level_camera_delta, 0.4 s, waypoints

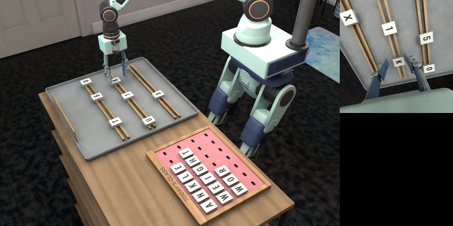R -231 885 1260, 1 100 -1, -86 0 -52, 58. Base. Camera 957, -1 66 75, 100 1 0

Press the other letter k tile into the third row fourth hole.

R485511518501500501500 B500500500
